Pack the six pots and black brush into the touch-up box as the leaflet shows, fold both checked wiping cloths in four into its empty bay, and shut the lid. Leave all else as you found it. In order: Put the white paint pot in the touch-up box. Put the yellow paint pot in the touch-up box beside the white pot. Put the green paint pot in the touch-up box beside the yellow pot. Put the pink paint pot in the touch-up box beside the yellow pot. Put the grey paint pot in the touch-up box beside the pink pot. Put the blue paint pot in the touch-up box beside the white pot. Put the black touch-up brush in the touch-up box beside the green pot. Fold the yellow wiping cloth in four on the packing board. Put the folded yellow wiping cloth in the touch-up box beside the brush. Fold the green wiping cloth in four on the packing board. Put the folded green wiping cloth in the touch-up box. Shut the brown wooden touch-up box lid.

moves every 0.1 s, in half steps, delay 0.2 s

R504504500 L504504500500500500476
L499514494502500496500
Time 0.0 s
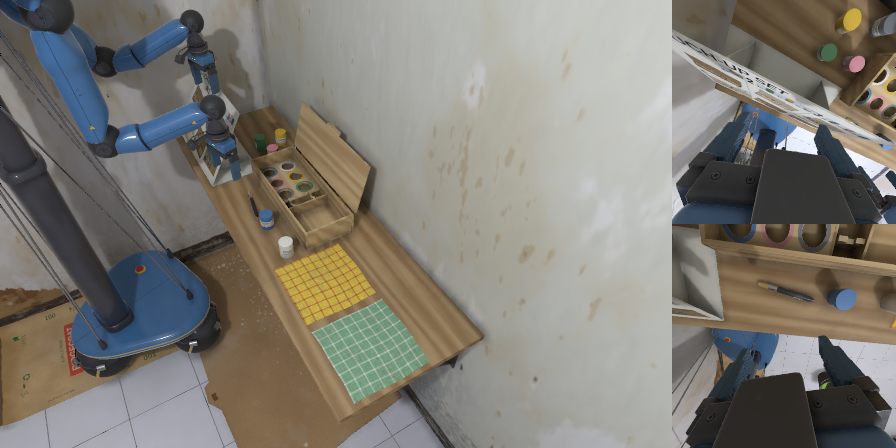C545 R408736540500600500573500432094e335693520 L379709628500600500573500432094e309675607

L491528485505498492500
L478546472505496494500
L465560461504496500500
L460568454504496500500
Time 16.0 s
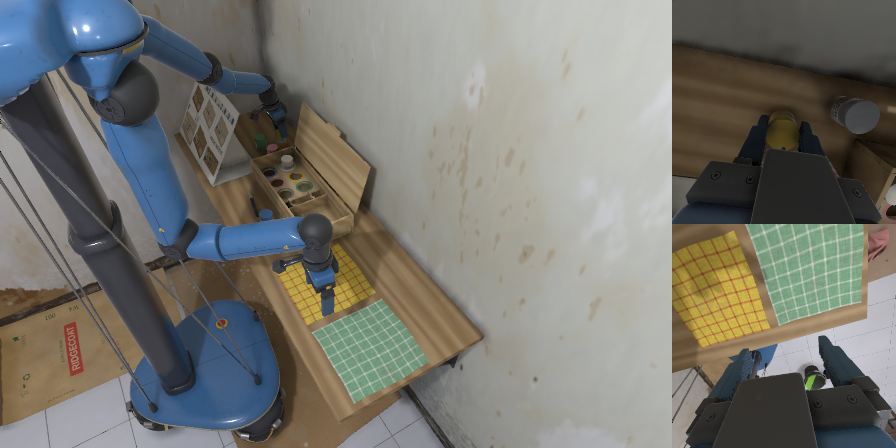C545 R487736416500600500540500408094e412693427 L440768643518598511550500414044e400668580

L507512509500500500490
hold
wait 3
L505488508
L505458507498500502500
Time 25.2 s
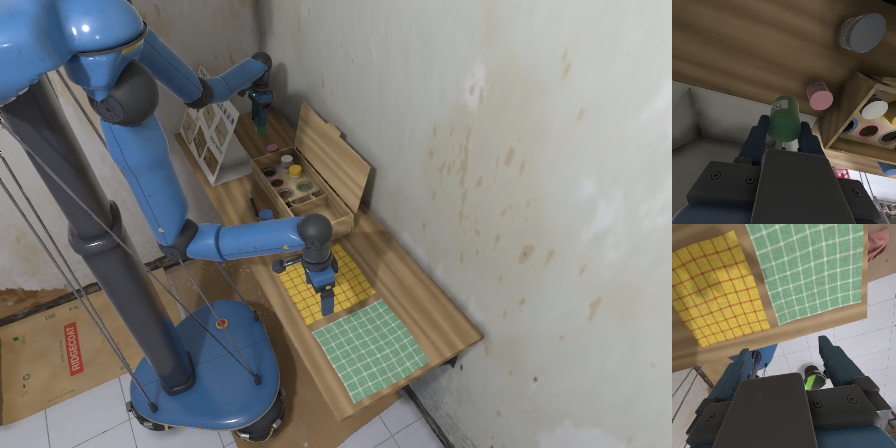C545 R487736416500600500540500408094e412693427 L424744623485598490557500418044e394681564

L561504421498502500500
L561506421
L559504421500502500500
L559504421500504500500
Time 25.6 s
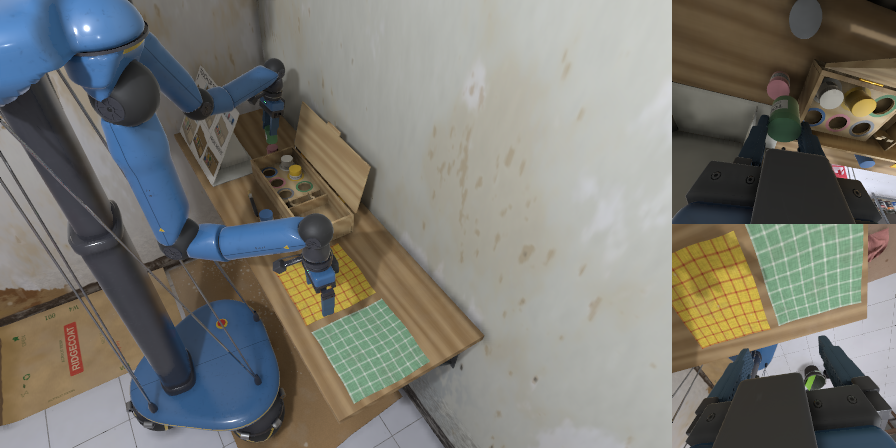C545 R487736416500600500540500408094e412693427 L437744605484598489556500417044e396684554

L559504421
L559506421498504500500
L561506421
L561504423500504500500
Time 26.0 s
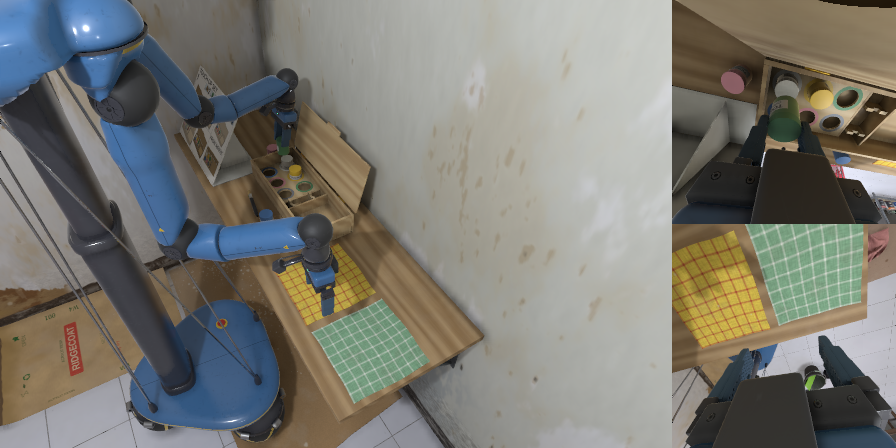C545 R487736416500600500540500408094e412693427 L449744587484598490554501416044e398686547

L559504423500504500500
L555510425498504498500
L550518434498504498500
L534538459
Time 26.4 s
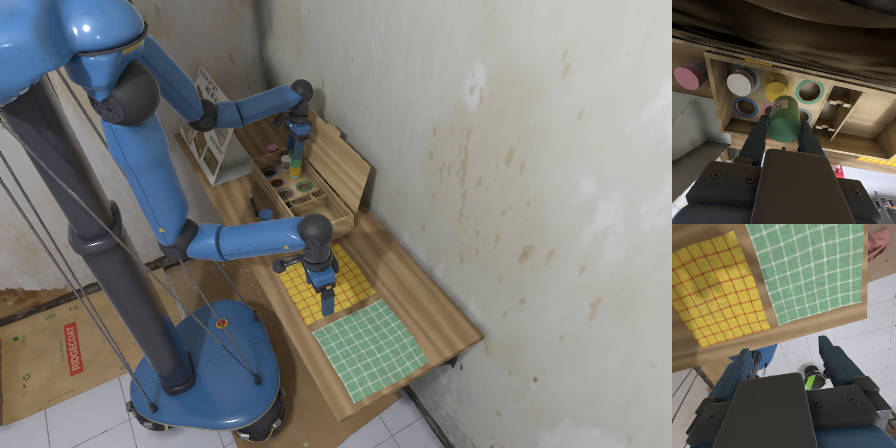C545 R487736416500600500540500408094e412693427 L462744569484598491551500414044e403685542

L518558483
L508560497
L506552501
L504532502
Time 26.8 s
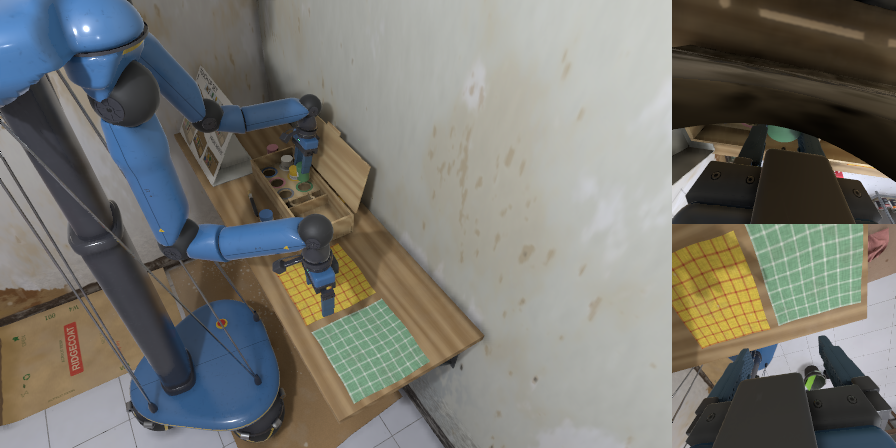C545 R487736416500600500540500408094e412693427 L466754563484598490551500414044e406684540

hold
hold
hold
L506516503
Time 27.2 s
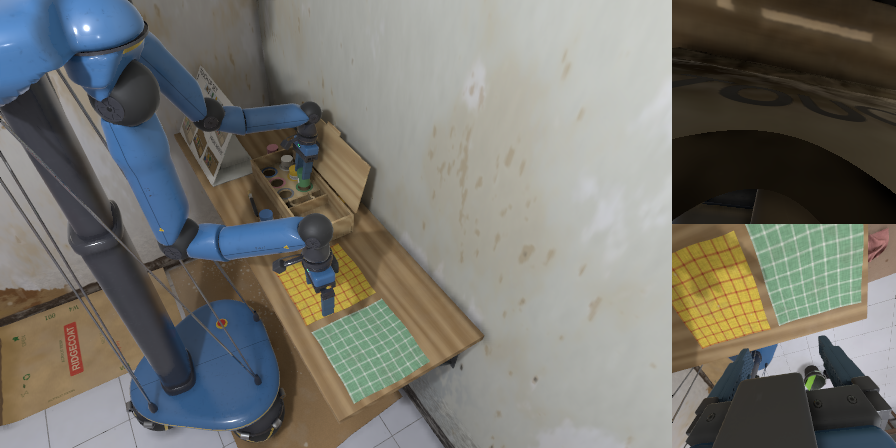C545 R487736416500600500540500408094e412693427 L466757563484598490551500414044e406684541

L506528503
L506530503
L506530503
L506532501
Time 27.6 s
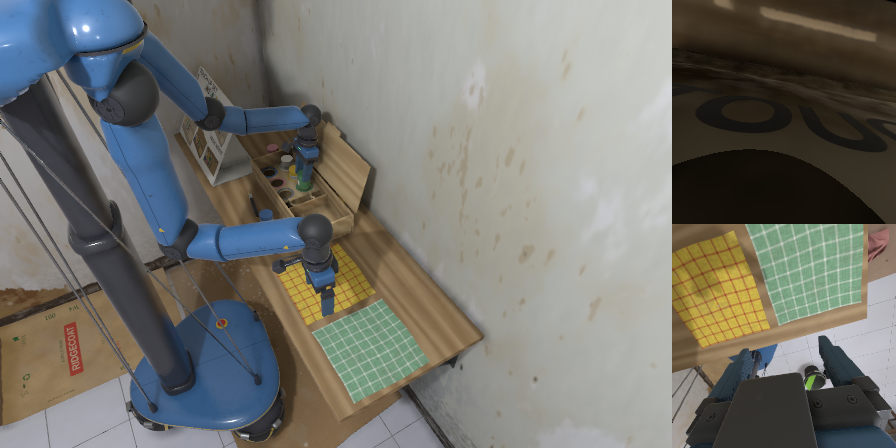C545 R487736416500600500540500408094e412693427 L466761563484598490551500414044e408683541

L504532500
L504522502
L506512503
hold
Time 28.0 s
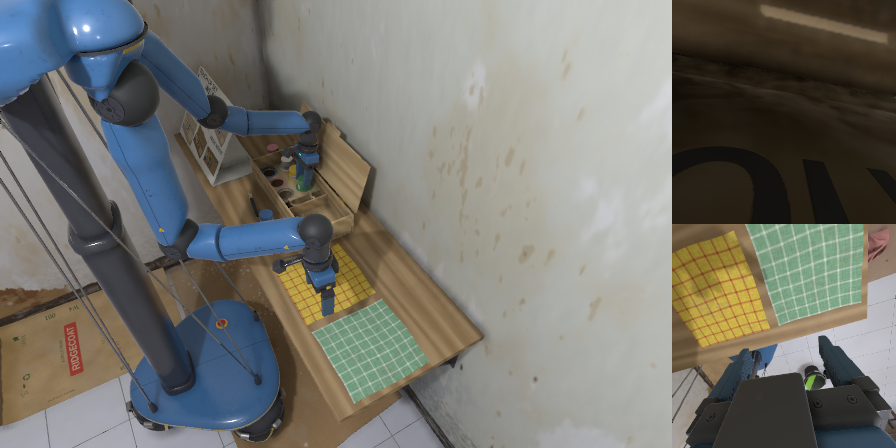C545 R487736416500600500540500408094e412693427 L466766563484598490551500414044e409682542

hold
L506508503500500500510
L506508503500500500508
hold
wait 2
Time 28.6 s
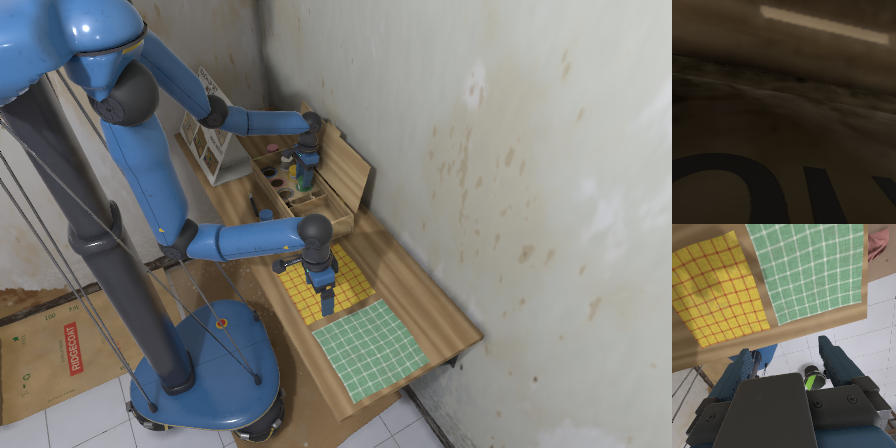C545 R487736416500600500540500408094e412693427 L466766563484598491551500414044e409682542

hold
L504492502
L504470500
L504454502502494500500
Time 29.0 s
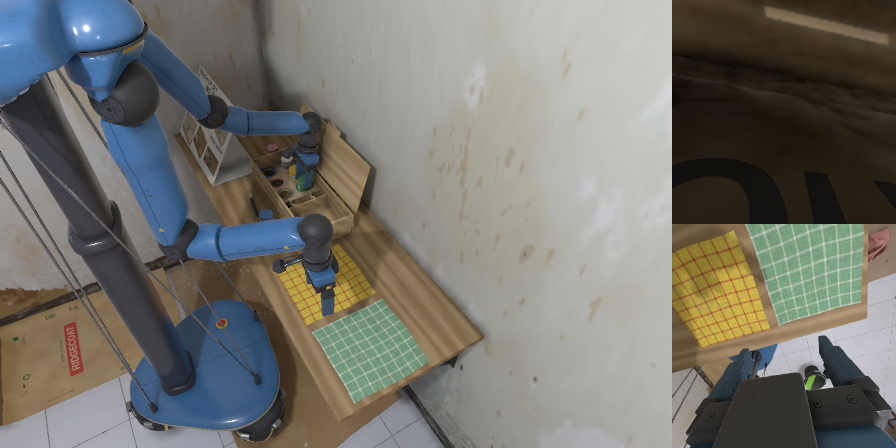C545 R487736416500600500540500408094e412693427 L466766563484598491551500414052e409682542

L501450506508482499500
L494460518512472497500
L483480533514468497500
L476496546514468497519
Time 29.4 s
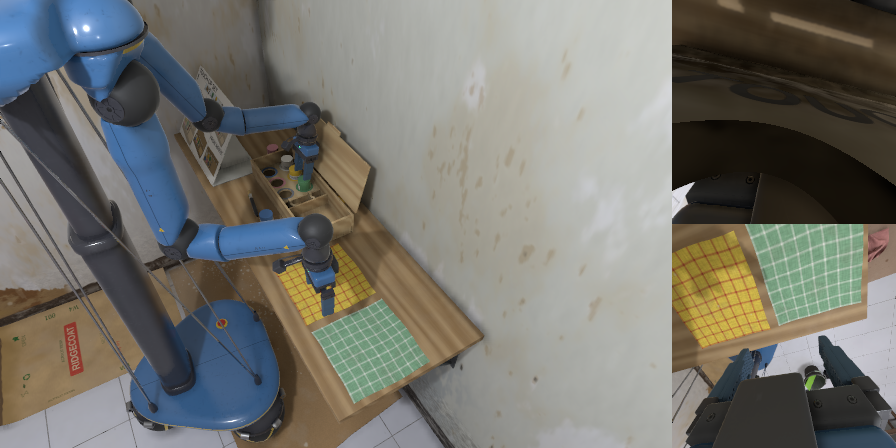C545 R487736416500600500540500408094e412693427 L466755564486599494558503419052e403685539

L471504554514468495500
L469506556514468495500
L469504557514468495500
L469504557514468495500
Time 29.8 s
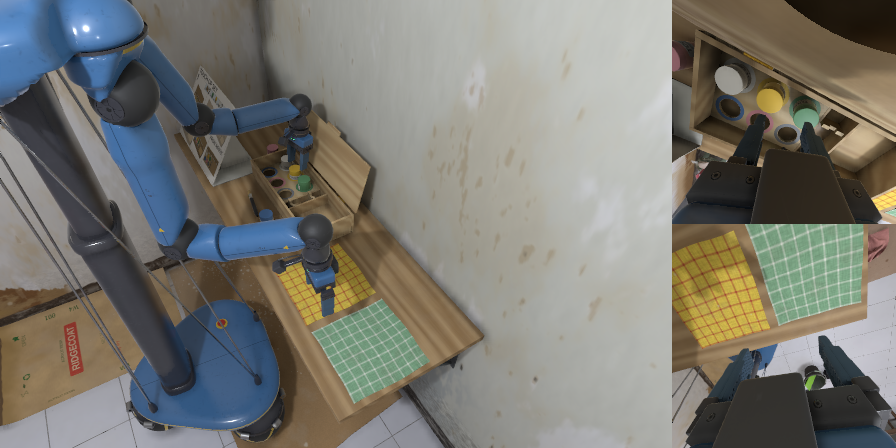C545 R487736416500600500540500408094e412693427 L459753574490600502577508436053e396688539

L469506556514468495500
L469506556516468495500
L469504556516468497500
L467504555514466497500
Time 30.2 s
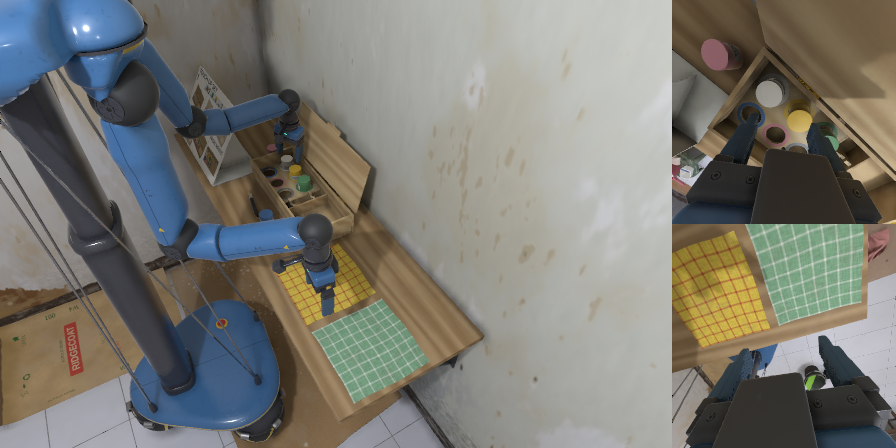C545 R487736416500600500540500408094e412693427 L452753587493599510590511459071e391689540

L467504555514468495500
L469504556516468495500
L469504556516468495500
L474504550514468495500
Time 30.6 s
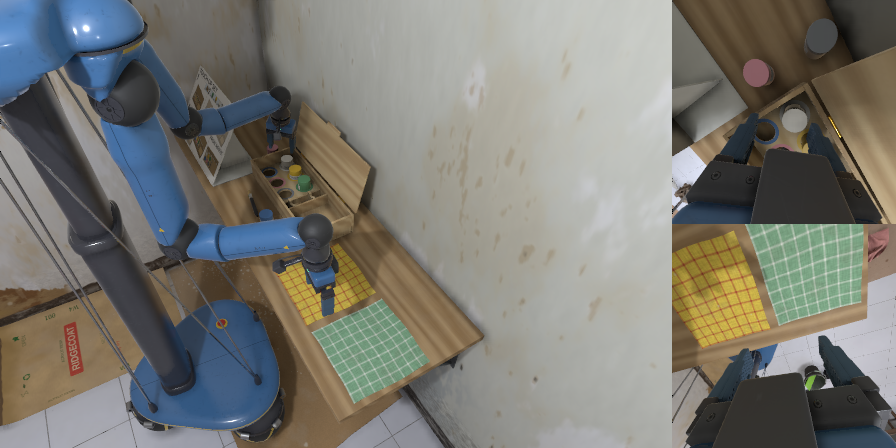C545 R487736416500600500540500408094e412693427 L444753599492598520598511484071e388690540

L480504540514468495500
L485502535514468495500
L483504533514468497500
L483504533516468497500
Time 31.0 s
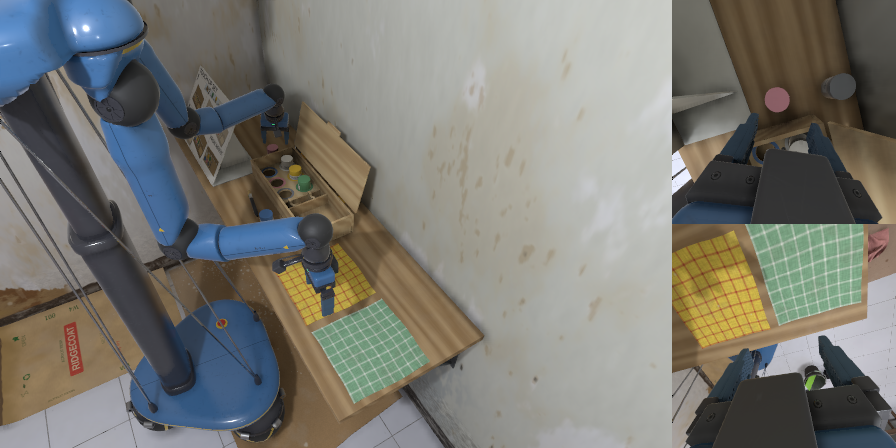C545 R487736416500600500540500408094e412693427 L438753609490595529599507510071e387690541

L485504531514470495500
L490510525512476495500
L494522518508484499500
L497522512504492500500
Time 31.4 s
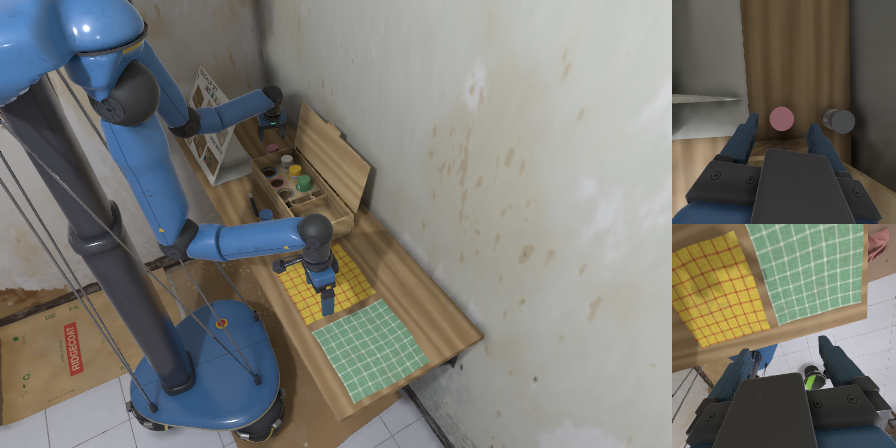C545 R487736416500600500540500408094e412693427 L434753616486592536594501534071e387690542

L501512506
hold
L504504500500500500500
hold
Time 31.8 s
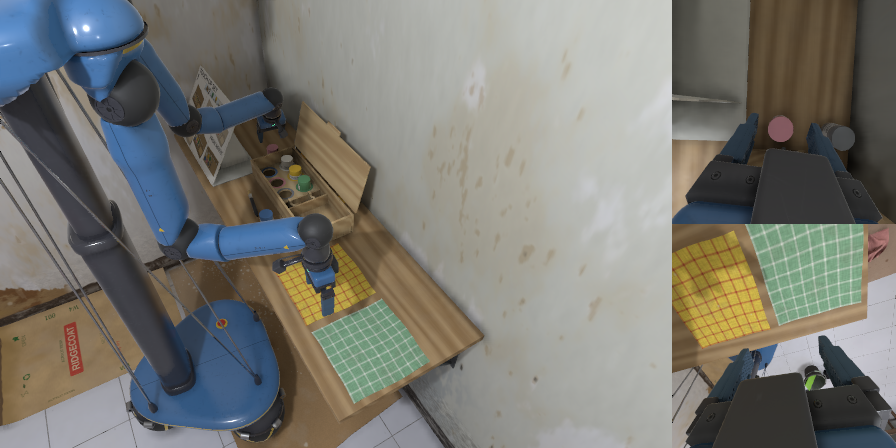C545 R487736416500600500540500408094e412693427 L433755617484591538592500539071e388689543

L502514502
L502528500
L504540498
L504546498
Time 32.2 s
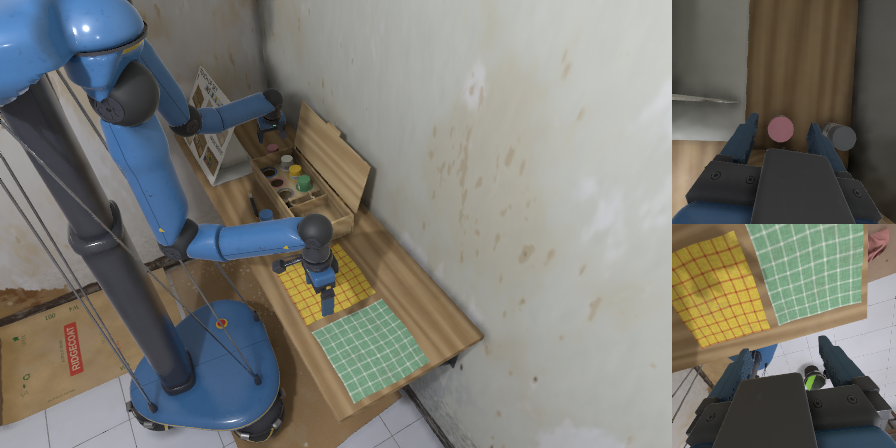C545 R487736416500600500540500408094e412693427 L432758617484591538592500539071e388689543

L502546498
L502542498
L504532500500500500460
L504518502500500500460
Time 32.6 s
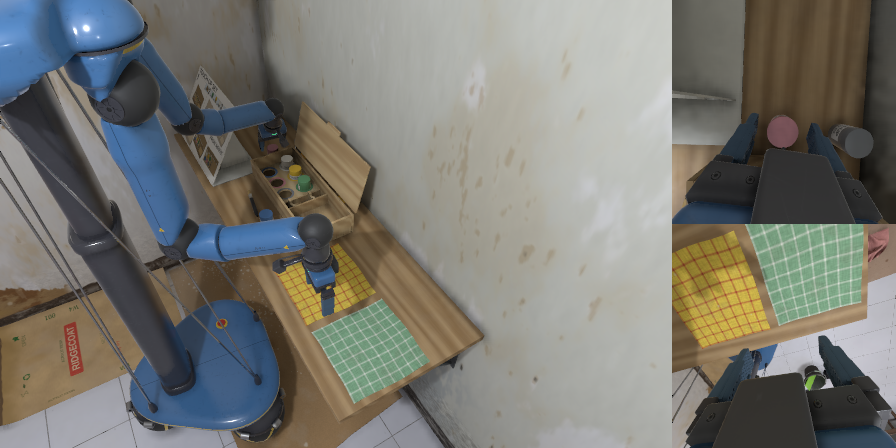C545 R487736416500600500540500408094e412693427 L432767616484591538592500539071e390689544

L504508500500500500460
L504506500500500500460
L504506502500500500460
L502506502500500500490
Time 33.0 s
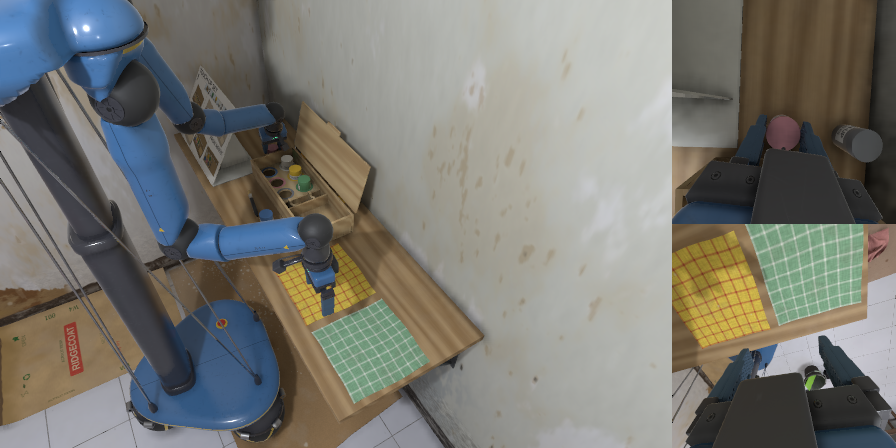C545 R487736416500600500540500408094e412693427 L433768616484591538592500540044e390688545

L502506502500500500490
L504506502500500500490
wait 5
L504482502500502500500
L504454502500506500500
